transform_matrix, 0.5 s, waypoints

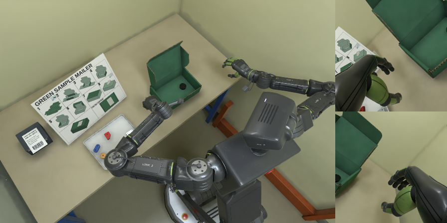R 475 -287 189, 51 11 -85, 83 19 52, 45, tips 15 17 125, 21 77 125, 4 77 125, -13 77 121, -27 80 110. L 469 175 129, 3 1 -100, -100 1 -3, 56, tips 15 -11 125, 24 -83 126, 6 -82 126, -10 -40 66, -22 -39 60. Base. Camera -32 475 1280, 35 -28 -89, -48 -87 8
right matrix: -0.220 0.831 0.511 0.475 0.976 0.189 0.112 -0.287 -0.003 0.523 -0.852 0.189; gripper: 0.045; thumb: 0.015 0.017 0.125; index: 0.021 0.077 0.125; middle: 0.004 0.077 0.125; ring: -0.013 0.077 0.121; little: -0.027 0.080 0.110
left matrix: -0.007 -1.000 0.030 0.469 -1.000 0.007 0.008 0.175 -0.009 -0.030 -1.000 0.129; gripper: 0.056; thumb: 0.015 -0.011 0.125; index: 0.024 -0.083 0.126; middle: 0.006 -0.082 0.126; ring: -0.010 -0.040 0.066; little: -0.022 -0.039 0.060
base: 0.000 0.000 0.000

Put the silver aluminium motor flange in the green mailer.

right matrix: -0.220 0.832 0.510 0.475 0.976 0.190 0.111 -0.286 -0.004 0.522 -0.853 0.188; gripper: 0.046; middle: 0.004 0.076 0.126
left matrix: 0.152 -0.988 0.038 0.443 -0.988 -0.152 0.011 0.296 -0.005 -0.039 -0.999 0.110; thumb: 0.015 -0.010 0.125; index: 0.024 -0.082 0.126
